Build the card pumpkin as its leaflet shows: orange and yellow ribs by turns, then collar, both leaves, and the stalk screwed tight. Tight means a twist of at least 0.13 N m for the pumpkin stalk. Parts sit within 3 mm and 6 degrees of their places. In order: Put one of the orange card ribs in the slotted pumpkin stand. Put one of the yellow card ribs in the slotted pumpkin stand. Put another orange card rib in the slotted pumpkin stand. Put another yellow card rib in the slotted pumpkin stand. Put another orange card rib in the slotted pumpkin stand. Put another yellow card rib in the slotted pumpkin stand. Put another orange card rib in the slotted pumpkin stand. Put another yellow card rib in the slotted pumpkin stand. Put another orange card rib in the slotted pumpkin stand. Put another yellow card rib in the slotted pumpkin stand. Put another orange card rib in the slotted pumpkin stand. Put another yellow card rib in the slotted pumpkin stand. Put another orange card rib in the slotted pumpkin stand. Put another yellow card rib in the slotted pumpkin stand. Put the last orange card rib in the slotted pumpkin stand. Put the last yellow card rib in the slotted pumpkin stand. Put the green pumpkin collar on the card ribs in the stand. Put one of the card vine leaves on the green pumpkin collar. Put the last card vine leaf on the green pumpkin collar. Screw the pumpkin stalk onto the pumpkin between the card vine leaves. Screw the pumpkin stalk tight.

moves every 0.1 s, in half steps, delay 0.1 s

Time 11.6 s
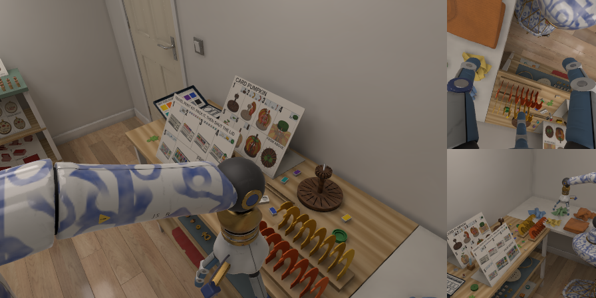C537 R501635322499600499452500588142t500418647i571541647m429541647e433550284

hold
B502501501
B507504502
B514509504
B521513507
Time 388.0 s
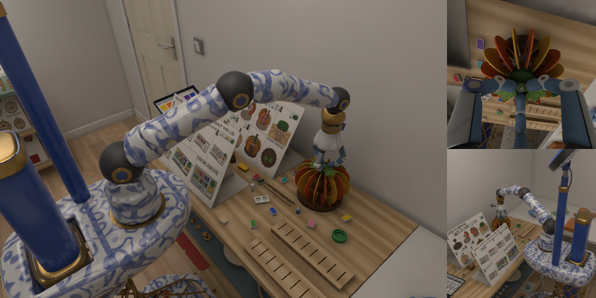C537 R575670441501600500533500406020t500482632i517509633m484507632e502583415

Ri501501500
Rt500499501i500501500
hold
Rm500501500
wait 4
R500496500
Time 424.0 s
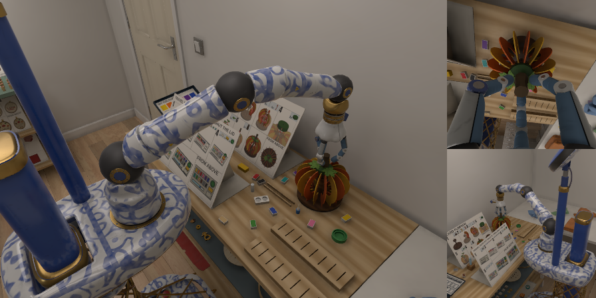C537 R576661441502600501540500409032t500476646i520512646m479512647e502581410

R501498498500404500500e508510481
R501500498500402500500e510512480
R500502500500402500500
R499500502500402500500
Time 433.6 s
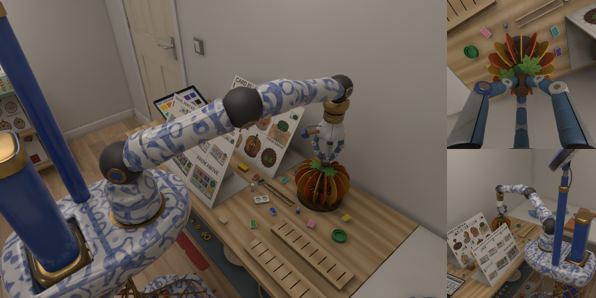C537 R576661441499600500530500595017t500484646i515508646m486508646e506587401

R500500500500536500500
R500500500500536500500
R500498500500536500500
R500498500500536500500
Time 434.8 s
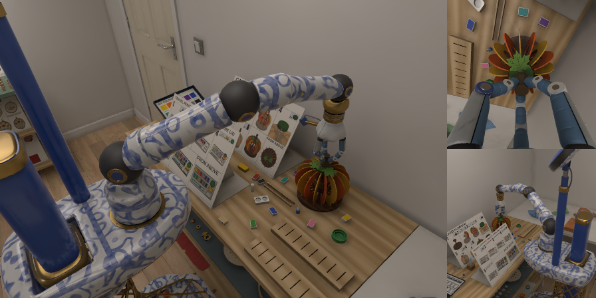C537 R575660441500600502591499542011t500487645i512506645m488505645e505584403

R502504501500536500500
R502504501500536500500
R502504501500534500500
R500504500500534500500
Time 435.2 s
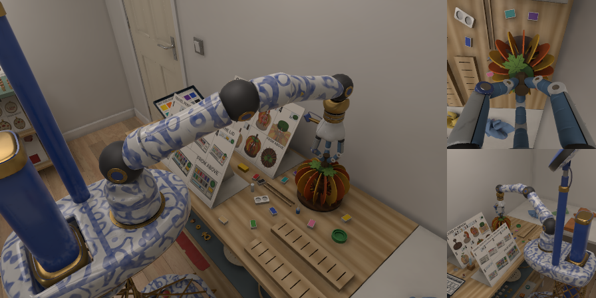C537 R575660441500600502599500515010t500487645i512507645m488505645e505584404

R502504501500536500500
R502504501500536500500
R502504501500536500500
R500504500502536501500
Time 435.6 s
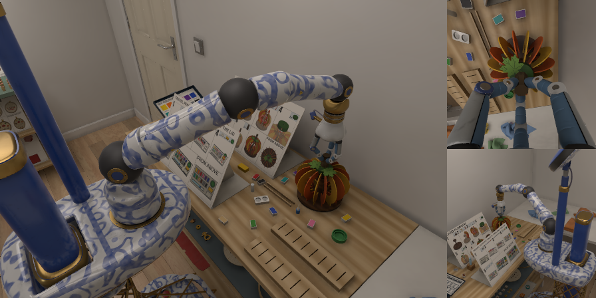C537 R575660441501600502599499488010t500486645i512507645m488505645e504583405

R502502501499536502500
R502504501499536502500
R502504501500530500500
R500504500500524500500
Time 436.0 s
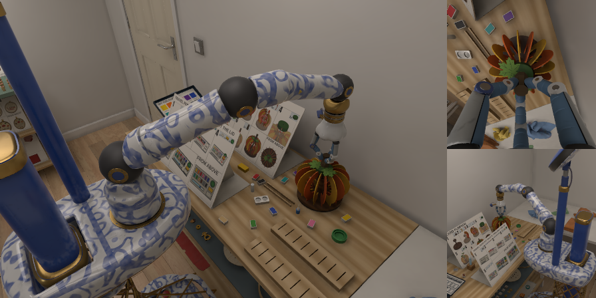C537 R575660441500600501592500461010t500486645i511507645m488505645e504583407

R500502500500518500500
R502504501500512500500
R502502501500506500500
hold
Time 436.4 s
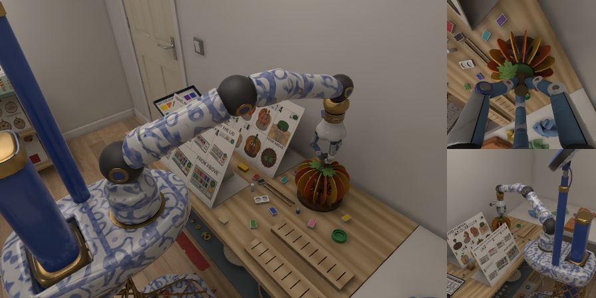C537 R576660441501600501585500448010t500486645i511507645m488504645e504583407

hold
hold
hold
R502504501500506500500
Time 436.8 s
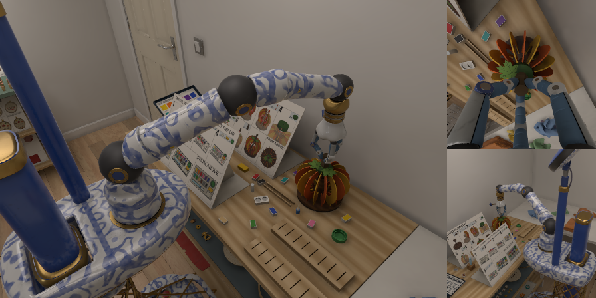C537 R576660441501600501585500447010t500486645i511507645m488504645e503583407

R500504500500514500500
R499504502500520500500
R500504503502524501500
R502504501502530501500
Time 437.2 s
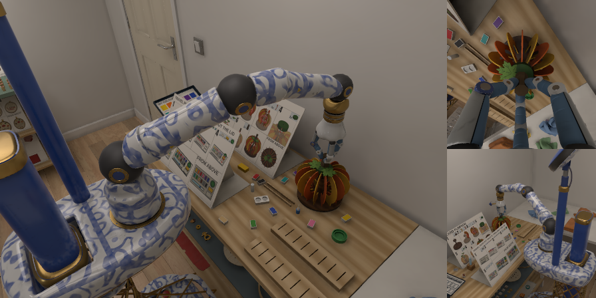C537 R575660441501600501579500439010t500487645i511507645m488504645e503582408

R502504501500534500500e501504498
R499504502500536500500
R500506500500536500500
R500504500500536500500
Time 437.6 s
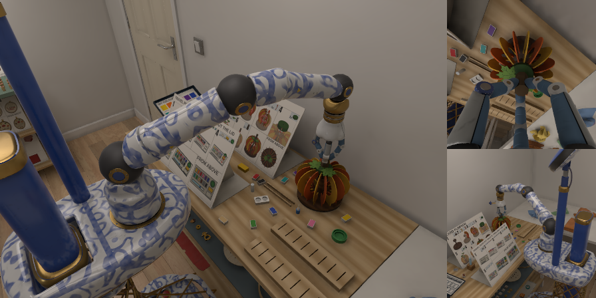C537 R575660441501600501562500421010t500487645i511508645m488505645e503582408

R502504501500536500500
R502502501500536500500
R502502501500536500500
R502502501500536500500
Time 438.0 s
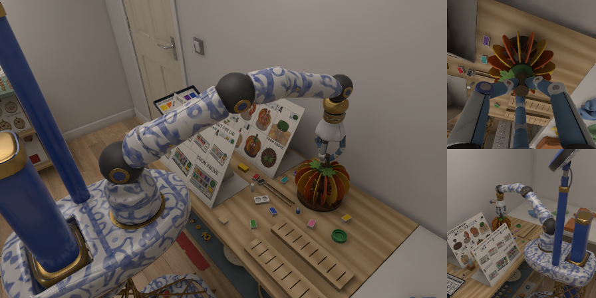C537 R575660441502600501538500407010t500487645i511507645m488505645e503582409

R502502501500536500500
R502502501500536500500
R503502500500536500500
R502502501502536501500
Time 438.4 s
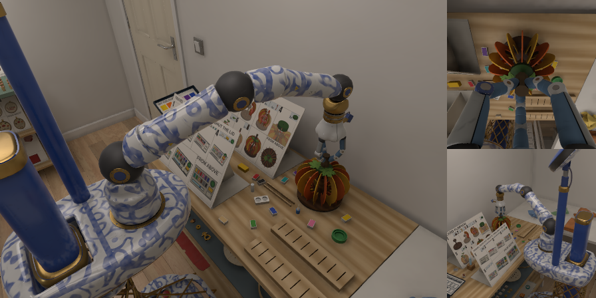C537 R576660441502600500511500401010t500487645i512507645m488505645e502581411

R502502501500536500500
R502502501500536500500
R500504500500536500500
R500504500500536500500t500512494
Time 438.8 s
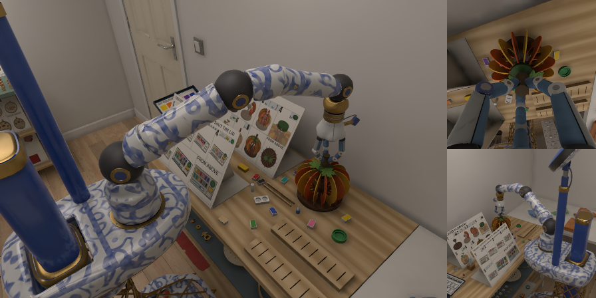C537 R576660442501600500483500402010t500488644i512508645m488505645e502581412

R500504500500536500500
R500504500500536500500
R501504498500536500500
R500504500500536500500e501502498
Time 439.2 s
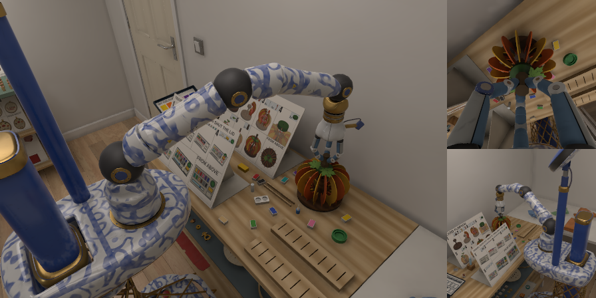C537 R576660442501600500456500410010t500487645i512507645m488505645e501581413

R500504500500536500500e501502498
R500504500500536500500
R502504501500536500500
R502504501500530500500t500498501i501501501m499503501
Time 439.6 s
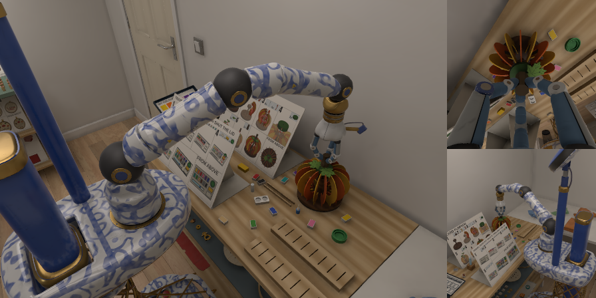C537 R576660442501600499433500426010t500487645i512507645m489504645e501581414

R500504500500524500500t500504499i493496497m506498498
R500504500500518500500t500510496i486492492m514494493
R500504500500512500500t500512494i484490490m516492491
R500504500500506500500t500510495i486492492m513493493
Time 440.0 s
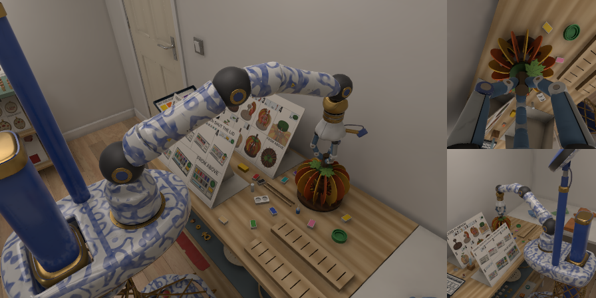C537 R576660442501600499420500440011t500487646i513507646m489506645e501581415

Rt500512494i483491491m515492491
Rt500513493i482490489m517491490
Rt500514493i481489489m518491489
Ri481489488
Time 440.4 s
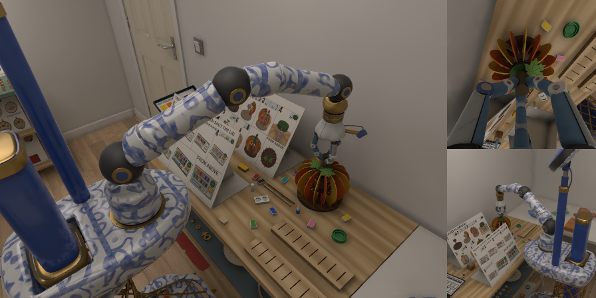C537 R576660442501600499418500443010t500487645i513507646m489505645e501580415

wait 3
Rt500507496i490494495m509496495
Rt500499500i499500500m499500500
Rt500497500i502501500m497502500
Rt500497500i503502500m497502500
Rt500496500i503502500m497503500
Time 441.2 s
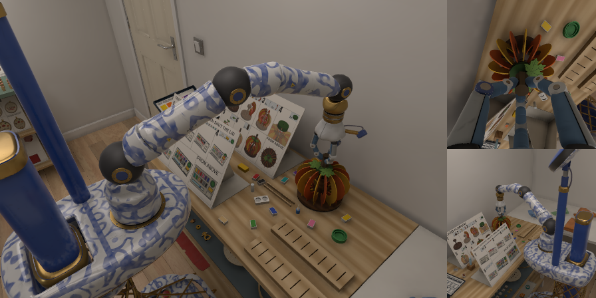C537 R576660442501600499418500443014t500485646i514508646m488505645e501580415

Rt500494500i505503500m495504501
Rt500493500i505503500m494505501
Rm494504501
Rt500497501i502501501
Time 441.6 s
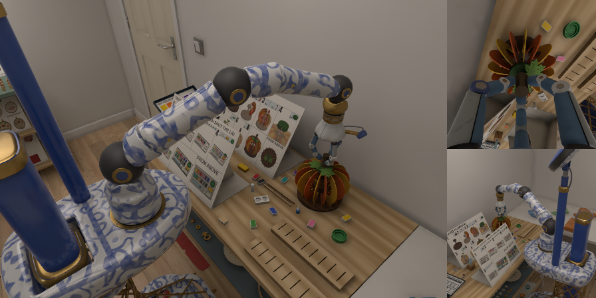C537 R576661442501600499418500443025t500479646i518511646m483509646e501581415

Ri501501501
R500496500500496500500
R501490498500488500500
R501490498500474500500
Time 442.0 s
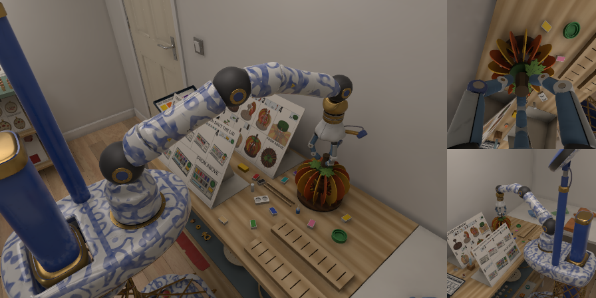C537 R576661442501600499419500441032t500476647i521512647m479512646e501580415

R500494500500458500500
R500498500500438500500
R498500499500418500500
R498500499500406500500
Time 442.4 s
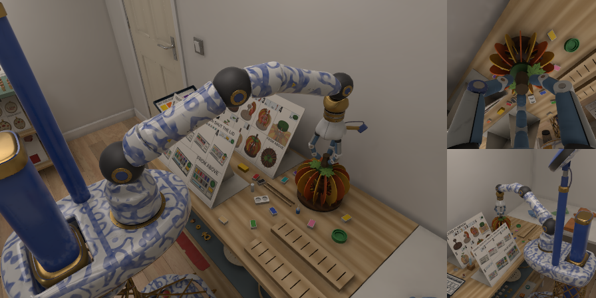C537 R576659442502600499442500419032t500476647i521512647m479512646e501580414

R498500499500402500500
R500500500500402500500e507506480
R501500498500402500500e510508480
R501500498500402500500e506508485
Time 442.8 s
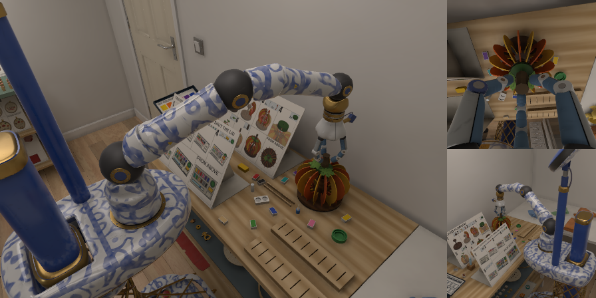C537 R575659441502600500511500401032t500476647i521512647m479512646e502581410

R500500500500402500500e507506487
R500500500500402500500e507506487
R500500500500402500500e507506487
R499500502500402500500
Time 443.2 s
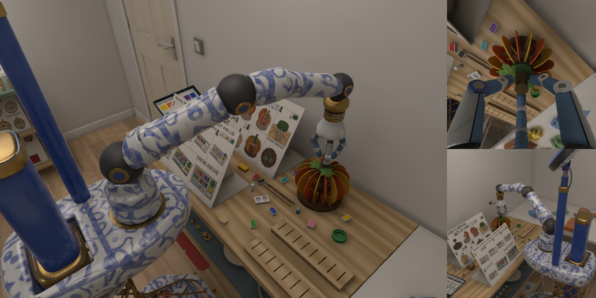C537 R576659441501600501576500436032t500476647i521512647m479512646e503582407

R500500500500404500500
R500500500500402500500
R500500500500402500500
R500500500500402500500
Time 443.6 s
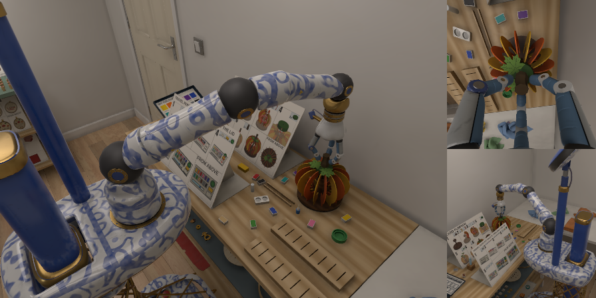C537 R575659441500600502600500505032t500476647i521512647m479512646e504583405

R500500500500402500500
R500500500500404500500e508514486
R500498500500402500500e508514486
R500498500500402500500e505510489
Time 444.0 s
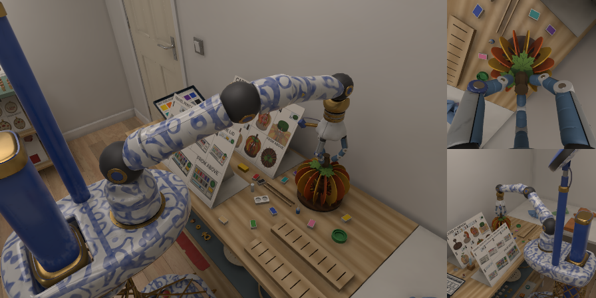C537 R576659441499600501570500572032t500476647i521512647m479512646e505585402

R500500500500402500500
R500500500500402500500
R500500500498402499500
R500500500498402499500
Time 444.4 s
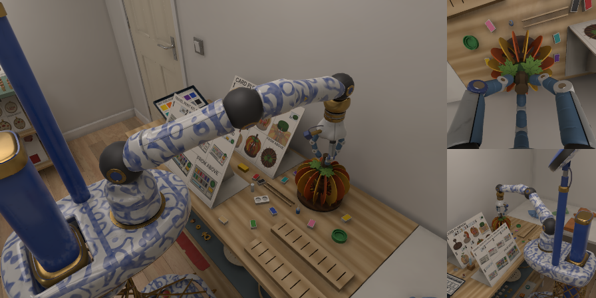C537 R576659441498600501501499600032t500476647i521512647m479512646e506587400

R500500500500402500500
R501500498500402500500e507514487
R500498500500402500500
R500498500500402500500
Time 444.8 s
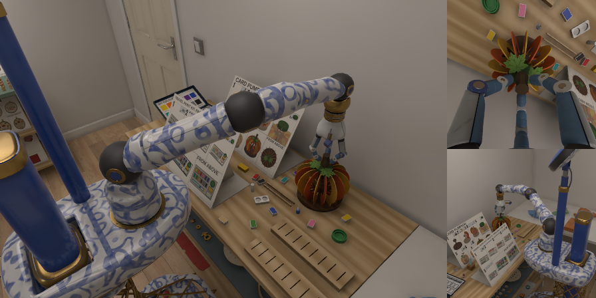C537 R576659441499600499432500574032t500476647i521512647m479512646e507590398

R498500499500402500500
R498500499500410500500
R498500499500424500500
R499500502500442500500
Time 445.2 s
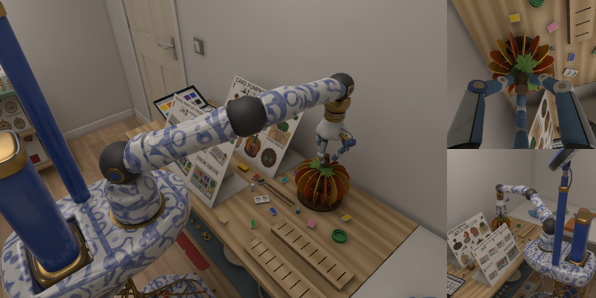C537 R576659441500600499400500510032t500476647i521512647m479512646e508591397

R500500500501458498500
R500500500501474498500
R500498500500490500500
hold
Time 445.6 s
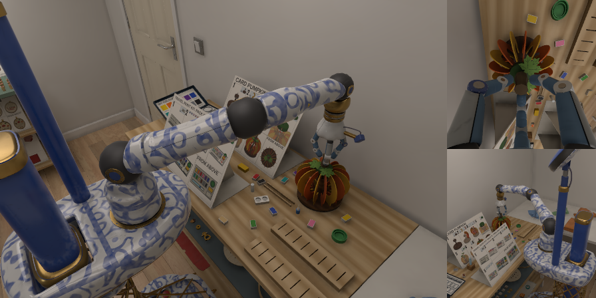C537 R576659441501600499403500476032t500476647i521512647m479512646e508591396

R500500500
hold
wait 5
R500502500
hold
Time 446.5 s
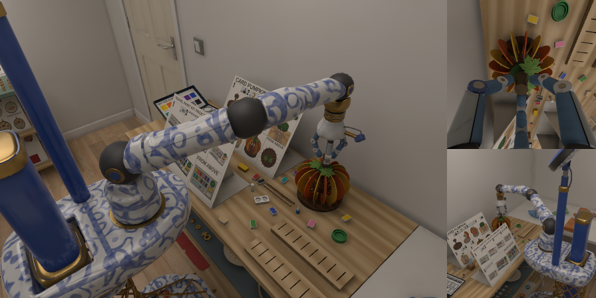C537 R576659441500600499403500475032t500476647i521512647m479512646e508592396

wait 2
R499498502t500505500i496497500m504498501
hold
Rt500505500i495497500m504498500
Rt500505500i495497500m505497500
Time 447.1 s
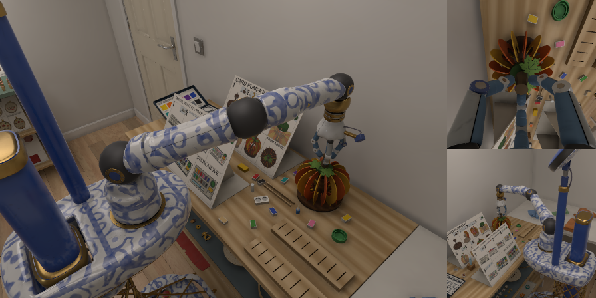C537 R576659441500600499403500475026t500479647i518511647m481511647e508592396

Rt500505500i495497500m505497500
Rt500503500i499500500m505497500
Rt500504498i495497497m505497497
Rt500510495i487493493m512493493
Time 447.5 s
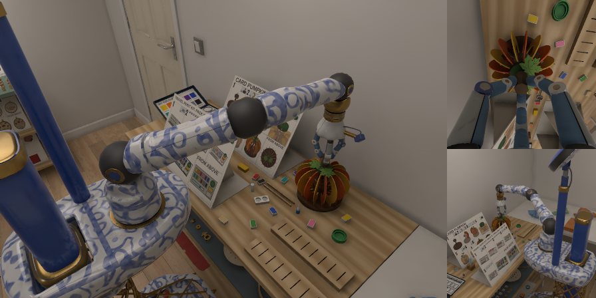C537 R576659441500600499403500475020t500482648i516509648m485509648e508592396

Rt500515492i480489488m518490488
Rt500512494i484491491m514492491
Rm513493493
hold
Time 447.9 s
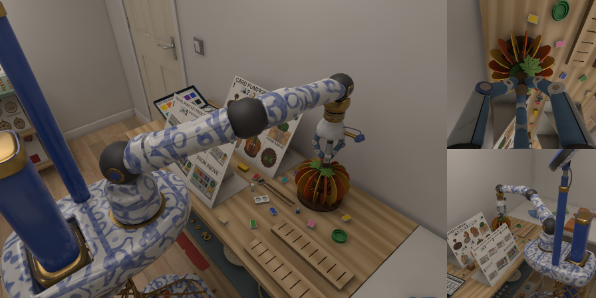C537 R576659441500600499403500475012t500486645i512507645m488507645e508592396

Rt500510495i486492492m514493493
Rt500511495i484491491m515492492
Rt500512494i483490490m516492491
Rt500513493i482489489m517491489
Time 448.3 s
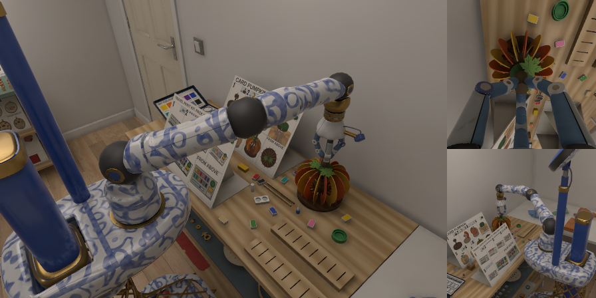C537 R576659441500600499403500475011t500487645i512507645m488506645e508591396

R500502500500504500500
R501502498500510500500
R501504498500516500500e501508498
R502504501500522500500e501506498
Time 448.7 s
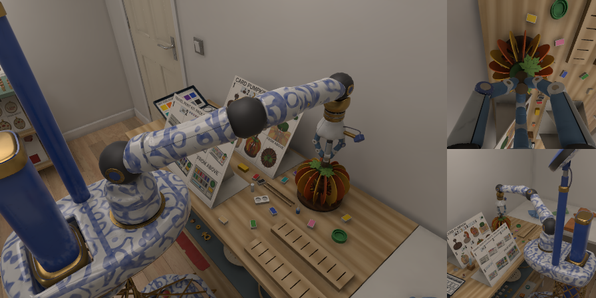C537 R576659441500600499402500480010t500487645i512507645m488505645e508591396

R500502500500528500500
R500504500500532500500
R500502500500534500500
R500502500500534500500
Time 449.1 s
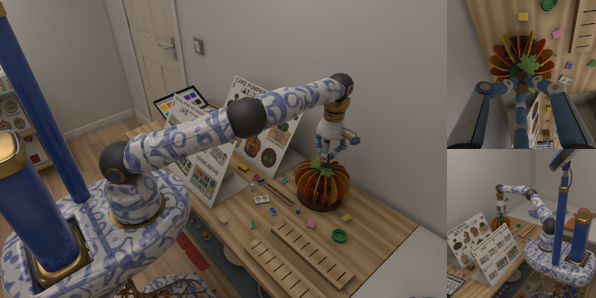C537 R576659441500600499400500502010t500487645i512506646m488505645e508592396

R500502500500534500500
R498502499500534500500
R498502499500534500500
R498502499499534502500
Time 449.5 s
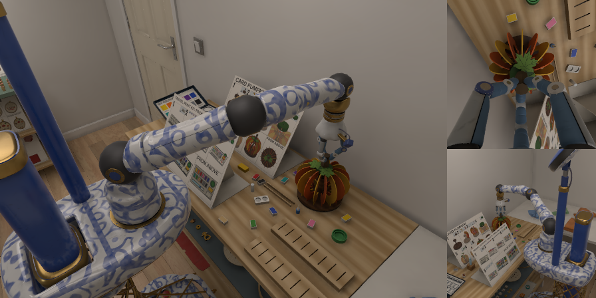C537 R576659441500600499404500528010t500487645i512506645m488505645e508590397

R500502500499534502500
R500502500500534500500
R500502500500534500500
R500502500500532500500
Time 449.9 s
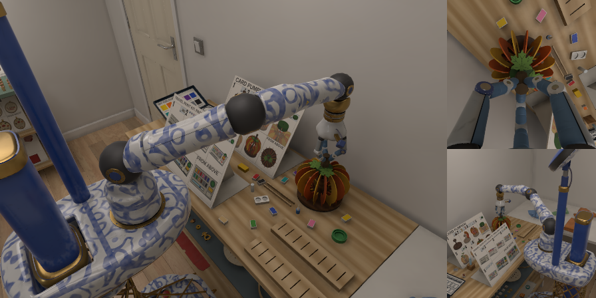C537 R576659441499600499415500552010t500487645i512506645m488505645e507590398

R500502500500532500500e501502498
R500502500500534500500e501504498
R500502500500532500500
R497502500500526500500
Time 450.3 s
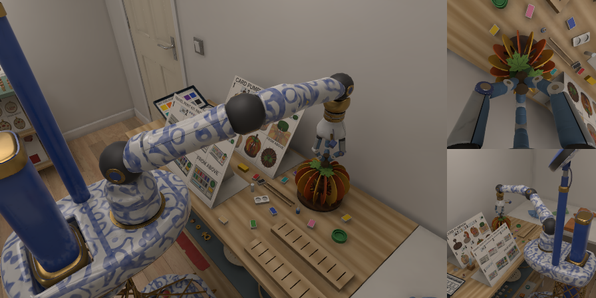C537 R576659441499600499430500572010t500487645i512506646m488505645e507590398

R497502500500518500500
R498502499500514500500
hold
hold
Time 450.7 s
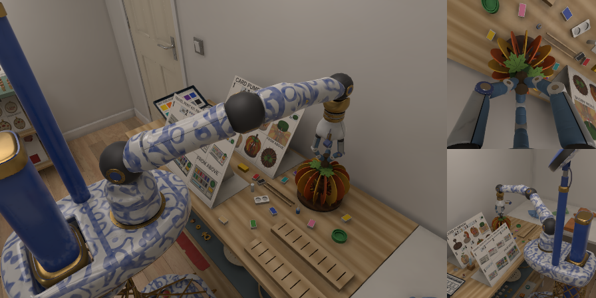C537 R576659441499600499440500580010t500487645i512506645m488505645e507589398

hold
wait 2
R498502499499506502500
R498502499499512502500
R498502499500518500500
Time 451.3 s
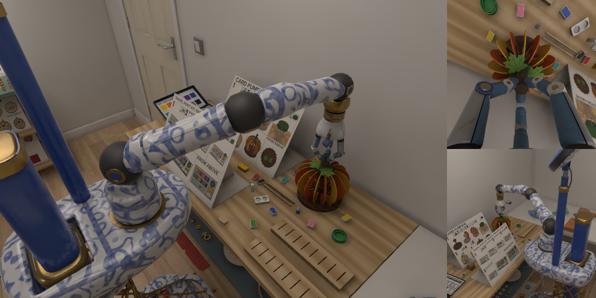C537 R576659441499600499443500582010t500487645i512506645m488505645e507589398

R498502499500524500500
R498502499500528500500
R498504499500532500500
R498502499500534500500
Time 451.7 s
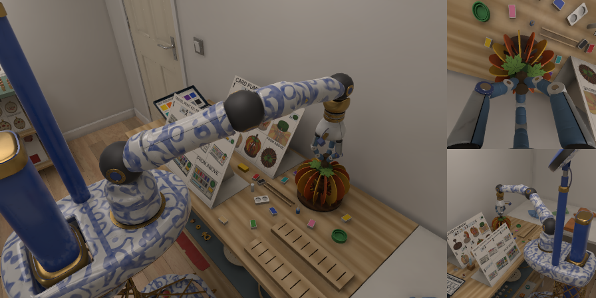C537 R576659441499600500460500592010t500487645i512506645m488505645e507588399

R499502502499534502500
R499502502499534502500
R497502500500534500500
R497500500500534500500
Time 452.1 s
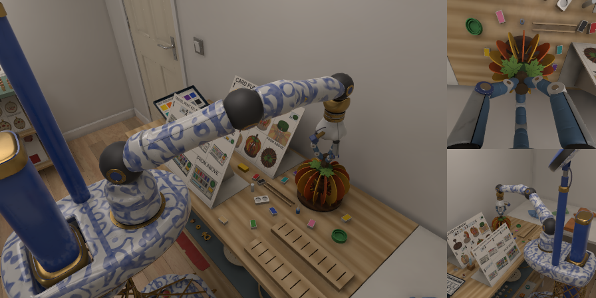C537 R576659441499600500485500599010t500487645i512506645m488505645e506588400

R497500500500534500500
R497500500500534500500
R497502500500534500500
R499502502500534500500e503504500
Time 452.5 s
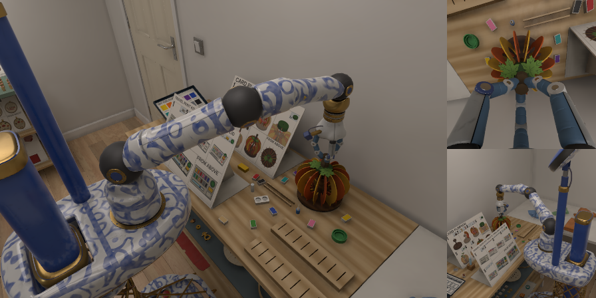C537 R576659441499600500512500599010t500487645i512506645m488505645e506586400

R499502502500534503500e503504500
R499502502502534501500e500500503
R499502502500532500500
R499502502500528500500
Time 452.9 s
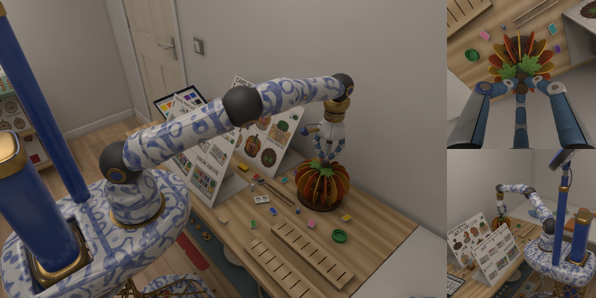C537 R576659441499600501537499593010t500487645i512506645m488505645e506586400

R499502502500524500500
R499502502500516500500
R499502502499510502500
R499500502499506502500
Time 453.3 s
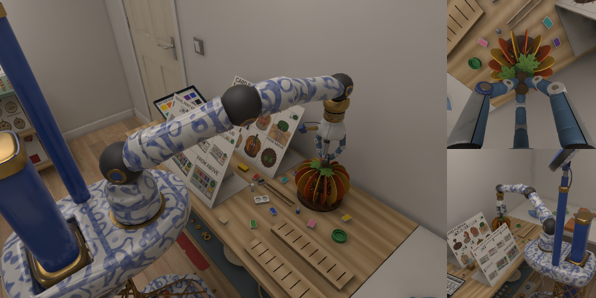C537 R576659441499600501551500586010t500487645i512506645m488505645e505586401

R499502502500502500500
hold
hold
hold
R499502502500504500500
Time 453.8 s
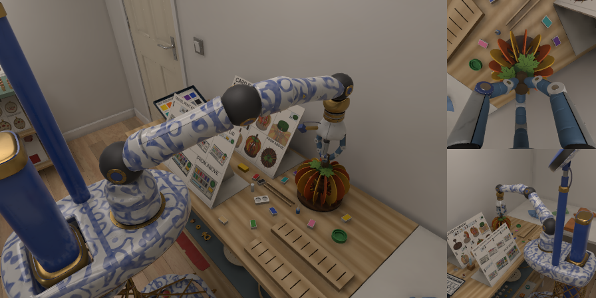C537 R576659441499600501553500585010t500487645i512506645m488505645e505586401

R499502502500510500500
R499504502502516501500
R499504502502520501500
R499504502500524500500
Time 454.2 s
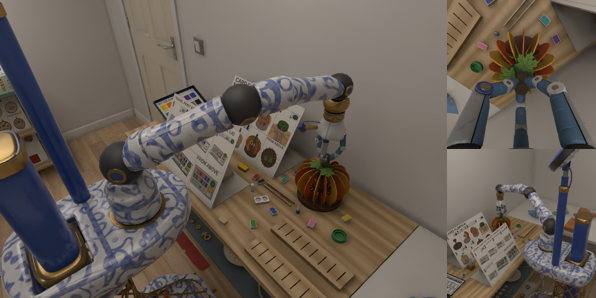C537 R576659441499600501559500581010t500487645i512506645m488505645e505586402

R500504500500528500500
R500504500499524502500
R500504500499520502500
R499504502500516500500
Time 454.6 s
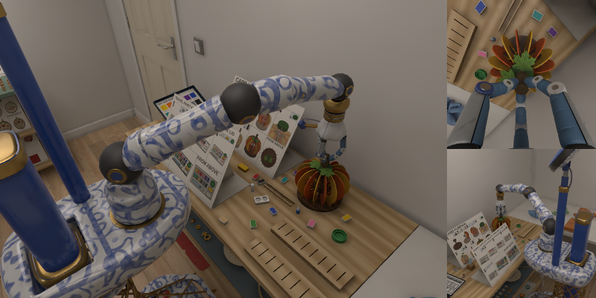C537 R576659441499600501573500569010t500487645i512506645m488505645e505585402

R500504500500510500500
R500504500500504500500
hold
hold
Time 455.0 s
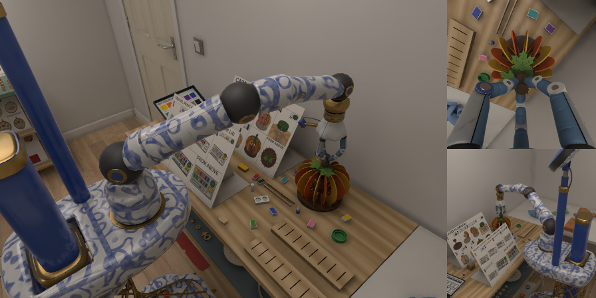C537 R576659441499600501578500562010t500487645i512506645m488505645e505585403

hold
hold
R500504500500506500500t500513493i482491489
R500504500500512500500
R500504500499518502500
